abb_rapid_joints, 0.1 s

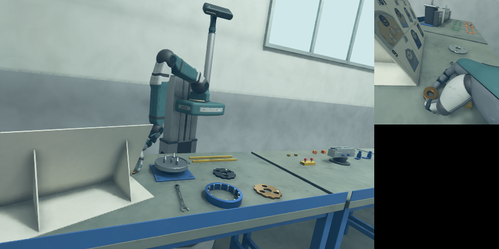R joints 76 66 115 -48 47, 218 -502 14, 50 -20 -84, -37 -93 0, 16, tips 16 25 124, 16 69 124, 6 44 71. Torso joints 828. Base. Camera 1010 -874 404, -75 63 -18, 63 77 10
MoveAbsJ [76.4,65.9,114.6,-48.5,46.7], vmax, fine, tool0;
g_MoveTo 16.0;
Set_thumb [16.3,25.5,123.6];
Set_index [16.0,69.3,124.3];
Set_middle [6.1,43.6,70.8];
Set_torso [827.5];
Set_base [0.0,0.0,0.0];

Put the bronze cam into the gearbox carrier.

MoveAbsJ [75.7,62.3,112.1,-35.9,30.1], vmax, fine, tool0;
g_MoveTo 27.6;
Set_thumb [14.6,17.7,124.8];
Set_index [14.8,75.7,125.7];
Set_middle [6.1,43.6,73.9];
Set_base [0.3,0.0,0.0];
